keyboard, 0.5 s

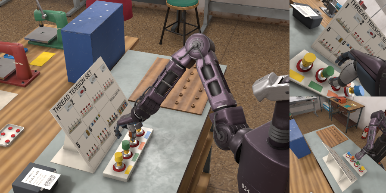R -88 1018 1212, 0 100 0, -90 0 43, 45, tips 12 11 104, 20 68 105, 6 69 106, -8 34 55, -18 33 49. Base. Camera 1127, -1 57 82, 100 2 0

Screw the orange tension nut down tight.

> d19 r9 w54 q12
